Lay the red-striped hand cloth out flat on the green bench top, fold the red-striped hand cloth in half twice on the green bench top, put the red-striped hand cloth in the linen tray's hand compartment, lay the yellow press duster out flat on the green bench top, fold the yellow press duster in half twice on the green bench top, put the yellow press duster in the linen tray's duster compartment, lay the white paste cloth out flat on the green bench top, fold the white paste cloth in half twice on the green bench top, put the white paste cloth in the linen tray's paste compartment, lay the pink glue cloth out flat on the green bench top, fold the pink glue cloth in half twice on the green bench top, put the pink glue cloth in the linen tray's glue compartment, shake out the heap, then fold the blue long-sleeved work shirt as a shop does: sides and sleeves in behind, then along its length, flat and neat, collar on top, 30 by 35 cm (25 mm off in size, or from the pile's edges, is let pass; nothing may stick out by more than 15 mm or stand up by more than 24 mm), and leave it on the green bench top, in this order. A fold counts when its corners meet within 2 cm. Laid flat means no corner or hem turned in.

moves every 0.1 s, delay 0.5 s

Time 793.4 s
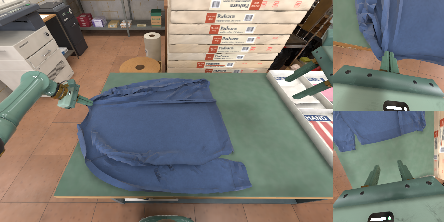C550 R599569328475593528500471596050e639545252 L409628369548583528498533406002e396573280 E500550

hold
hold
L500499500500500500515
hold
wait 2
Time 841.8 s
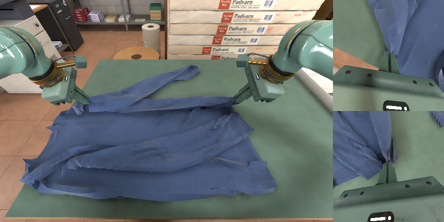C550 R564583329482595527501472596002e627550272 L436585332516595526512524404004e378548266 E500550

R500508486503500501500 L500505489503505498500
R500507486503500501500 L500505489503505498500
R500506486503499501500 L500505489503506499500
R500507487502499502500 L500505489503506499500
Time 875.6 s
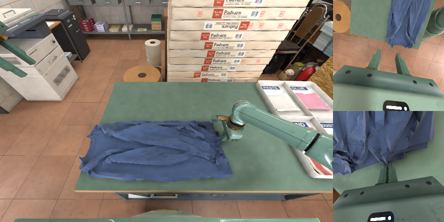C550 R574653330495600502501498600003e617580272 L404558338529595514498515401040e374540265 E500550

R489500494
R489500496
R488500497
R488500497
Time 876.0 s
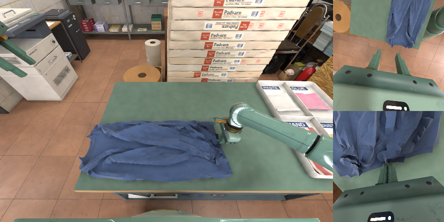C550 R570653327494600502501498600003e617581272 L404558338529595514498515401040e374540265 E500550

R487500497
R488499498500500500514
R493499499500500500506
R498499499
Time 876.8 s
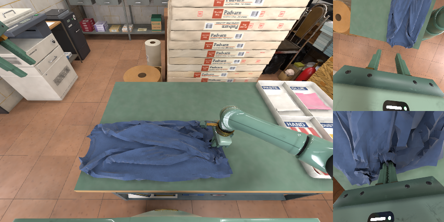C550 R560653324494600502501498600003e613583274 L404558338529595514498515401040e374540265 E500550

R500499500
R501497499
R503492499
R506486498500500500504
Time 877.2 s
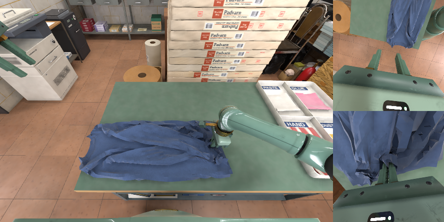C550 R559653323495600502501498600004e613583274 L404558338529595514498515401040e374540265 E500550

R508483498
R508482497500500500510
R510481494500500502500
R513479491500500505510
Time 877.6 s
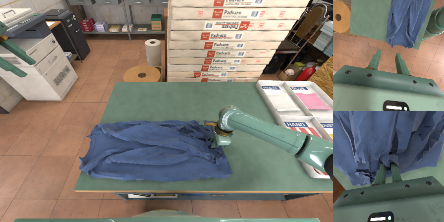C550 R559653323495600502501498600016e613583274 L404558338529595514498515401040e374540265 E500550

R515479489499500506500
R514480488499500505500
R509488493500500503500
R503496497 L500500500
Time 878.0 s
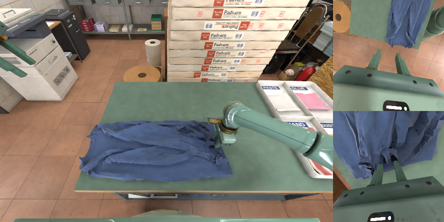C550 R562646323495600502501498600030e617579273 L404558338529595514498515401040e374540265 E500550

hold
R500500500
hold
hold
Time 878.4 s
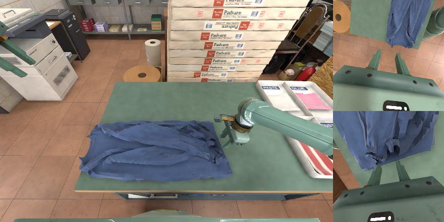C550 R568637318487599502502499600040e625573268 L404558338529595514498515401040e374540265 E500550

R499510494500500498503
R497521490500500496497
R495526488500500494500
R495525488500500494500
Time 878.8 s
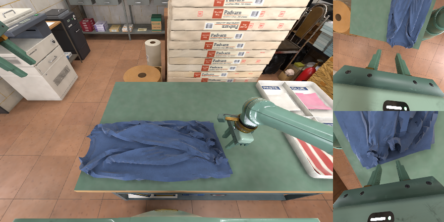C550 R569636318487599502501498600040e626572266 L404558338529595514498515401040e374540265 E500550

R497520492
R499514497
R500511500
R500510500
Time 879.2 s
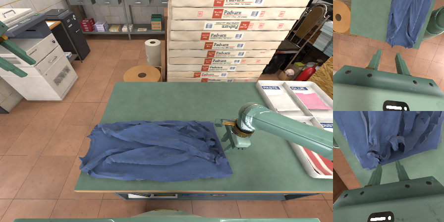C550 R568644315492600502501499600037e624576266 L404558338529595514498515401040e374540265 E500550

R500510500
R501509500
R501505499
hold
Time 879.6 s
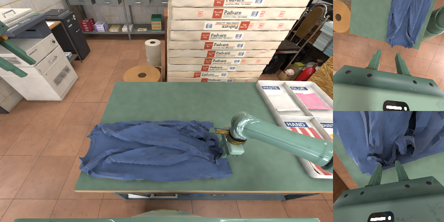C550 R567650313495600501501499600037e623579266 L404558338529595514498515401040e374540265 E500550

R500500500
R500500500500500500490
hold
R500499500500500500497
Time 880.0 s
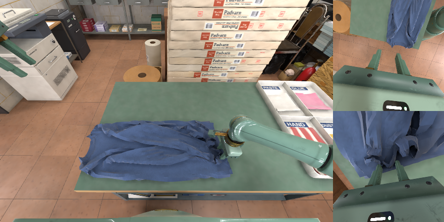C550 R567655313494600501501499600037e622581266 L404558338529595514498515401040e374540265 E500550

hold
hold
R500500500500500500490
R500500500500500500490
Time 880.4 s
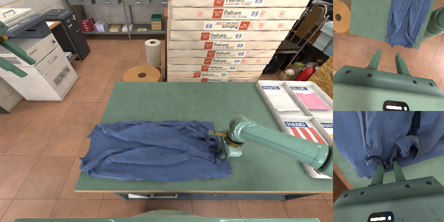C550 R567655313494600501501499600027e622581266 L404558338529595514498515401040e374540265 E500550

hold
hold
R500500499500500500493
hold
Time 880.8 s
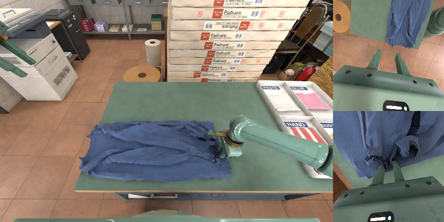C550 R567655313494600501501499600014e622581266 L404558338529595514498515401040e374540265 E500550

R501499500500500500495
R501499500
R500499500
hold
hold
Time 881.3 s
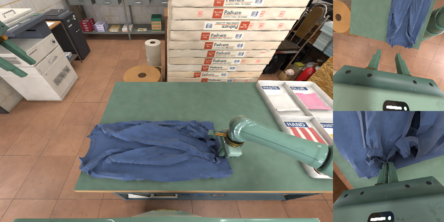C550 R567655313494600501501499600005e621581266 L404558338529595514498515401040e374540265 E500550

hold
R497493498
R495487496
R494485495
R493487495
R490491494
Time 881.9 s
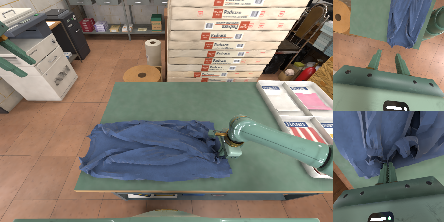C550 R567654313494600501501499600003e622581266 L404558338529595514498515401040e374540265 E500550

R487495493
R485498492
R485498491
R485499491
